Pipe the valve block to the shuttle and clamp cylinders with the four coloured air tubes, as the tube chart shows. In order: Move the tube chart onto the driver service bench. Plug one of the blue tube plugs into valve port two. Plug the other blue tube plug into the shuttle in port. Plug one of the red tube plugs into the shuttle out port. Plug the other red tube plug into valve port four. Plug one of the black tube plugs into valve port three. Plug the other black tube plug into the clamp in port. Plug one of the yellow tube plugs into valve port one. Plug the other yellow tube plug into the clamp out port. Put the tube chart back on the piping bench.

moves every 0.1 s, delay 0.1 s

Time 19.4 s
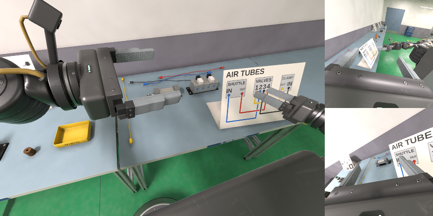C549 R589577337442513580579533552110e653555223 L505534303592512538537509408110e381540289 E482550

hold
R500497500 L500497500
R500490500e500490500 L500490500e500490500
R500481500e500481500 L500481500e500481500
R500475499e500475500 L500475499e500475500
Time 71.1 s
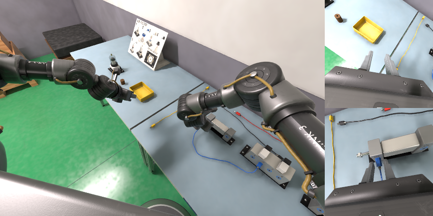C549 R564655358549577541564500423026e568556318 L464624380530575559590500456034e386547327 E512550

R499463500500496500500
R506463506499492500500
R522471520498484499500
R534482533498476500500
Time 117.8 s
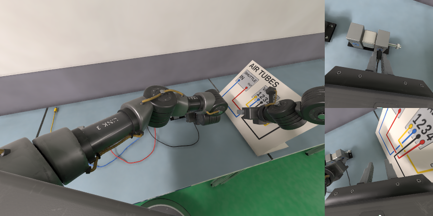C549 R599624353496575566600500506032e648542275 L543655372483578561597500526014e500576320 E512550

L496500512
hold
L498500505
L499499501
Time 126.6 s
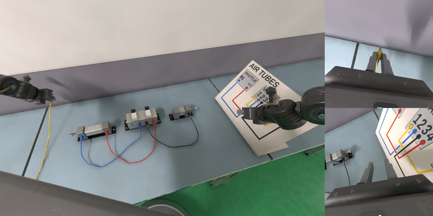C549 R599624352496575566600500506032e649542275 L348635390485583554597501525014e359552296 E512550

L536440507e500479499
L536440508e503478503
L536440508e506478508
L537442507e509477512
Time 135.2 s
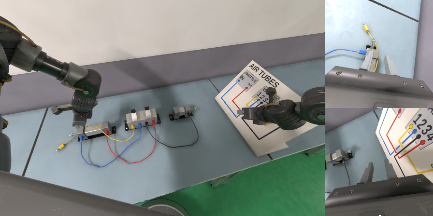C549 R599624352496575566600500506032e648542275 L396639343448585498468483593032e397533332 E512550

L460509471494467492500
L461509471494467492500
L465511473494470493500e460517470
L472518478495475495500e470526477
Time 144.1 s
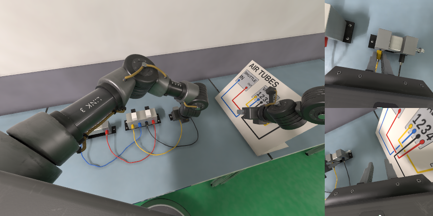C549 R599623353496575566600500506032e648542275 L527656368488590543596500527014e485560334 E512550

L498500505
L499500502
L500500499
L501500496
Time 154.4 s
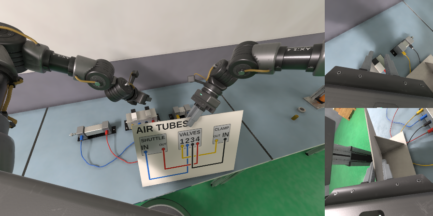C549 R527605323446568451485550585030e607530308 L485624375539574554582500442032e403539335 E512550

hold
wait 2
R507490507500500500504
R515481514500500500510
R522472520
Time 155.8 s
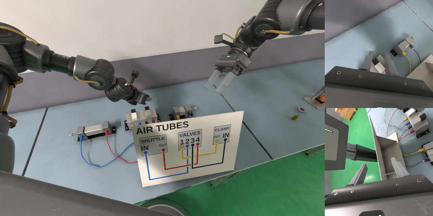C549 R549578342445568452486550586070e600510304 L485624375539574554582500442032e403539336 E512550

hold
hold
hold
hold
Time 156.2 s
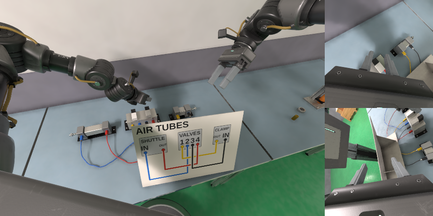C549 R550576343445568451486550586070e599510304 L485624375539574554582500442032e403539336 E512550

hold
hold
hold
hold
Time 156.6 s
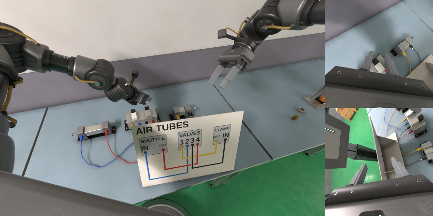C549 R550576343445568451486550586070e599510304 L485624375539574554582500442032e403539336 E512550

hold
hold
hold
hold
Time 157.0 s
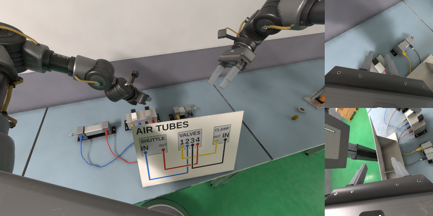C549 R550576343445568451486550586070e599510304 L485624375539574554582500442032e403539336 E512550

done
